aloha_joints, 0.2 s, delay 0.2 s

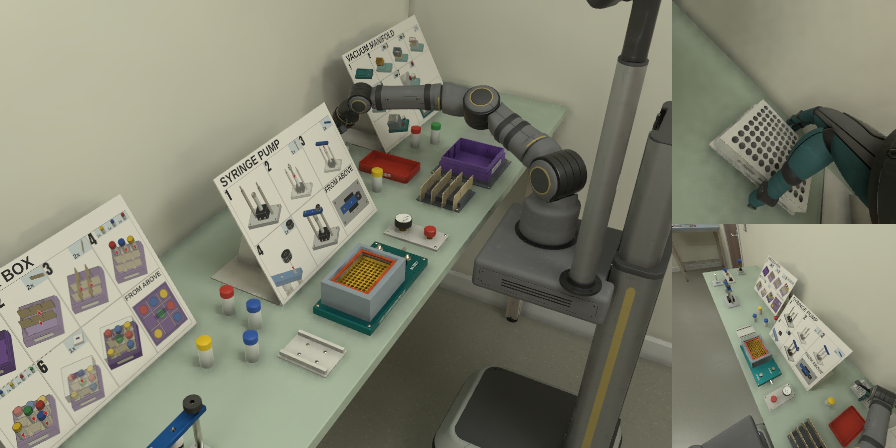R joints 32 71 67 54 -77 50 28, 702 -38 23, 0 0 -100, 100 -7 0, 81, tips 13 -16 100, 18 95 101, 3 96 102. Torso joints 530. Base. Camera -202 1471 974, 41 -72 -56, -87 -50 -1
[0.559, 1.232, 1.174, 0.949, -1.346, 0.872, 0.485, 1.00, 0.013, -0.016, 0.100, 0.018, 0.095, 0.101, 0.003, 0.096, 0.102, 0.530, 0.000, 0.000, 0.000]

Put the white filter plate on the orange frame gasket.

[0.558, 1.232, 1.174, 0.949, -1.346, 0.873, 0.485, 0.86, 0.013, -0.002, 0.104, 0.018, 0.079, 0.105, 0.003, 0.079, 0.105, 0.530, 0.000, 0.000, 0.000]
